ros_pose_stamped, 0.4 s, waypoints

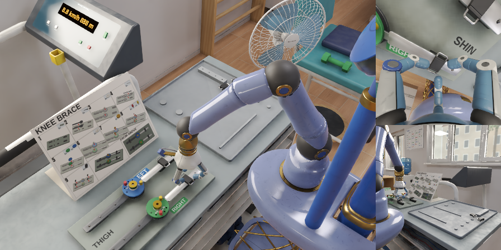R 366 275 63, 0 0 -100, 0 -100 0, 39, tips 0 -27 132, 23 14 132, -24 13 132. Base. Camera -133 875 1138, 44 -53 -72, -76 -65 1
pose: {position: {x: 0.3657, y: 0.2746, z: 0.0628}, orientation: {x: -1.000, y: -0.002, z: 0.001, w: 0.001}}
gripper: {position: 0.0386}
thumb: {thumb_x: 0.0000, thumb_y: -0.0273, thumb_z: 0.1323}
index: {index_x: 0.0235, index_y: 0.0138, index_z: 0.1320}
middle: {middle_x: -0.0238, middle_y: 0.0134, middle_z: 0.1321}
base: {forward: 0.0000, left: 0.0000, turn_left: 0.000}

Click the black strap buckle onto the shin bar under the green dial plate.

pose: {position: {x: 0.3657, y: 0.2765, z: 0.0630}, orientation: {x: -1.000, y: -0.002, z: 0.001, w: 0.001}}
gripper: {position: 0.0347}
thumb: {thumb_x: 0.0000, thumb_y: -0.0247, thumb_z: 0.1323}
index: {index_x: 0.0209, index_y: 0.0119, index_z: 0.1321}
middle: {middle_x: -0.0211, middle_y: 0.0121, middle_z: 0.1326}
